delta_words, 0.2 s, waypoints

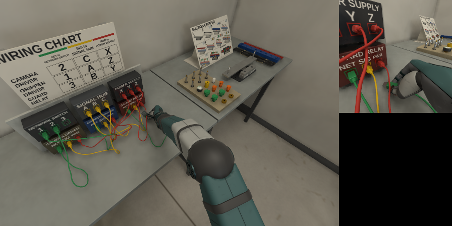R -117 681 576, -62 75 23, 35 0 94, 1, tips 15 37 124, 16 61 126, 7 45 63. Base. Head 53 49. Camera 697, 0 75 66, 100 0 0

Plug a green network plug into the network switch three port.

R right 6 up 2 near 2 tipaway 0 close 1t505537480i508462479m500500500 B500500500
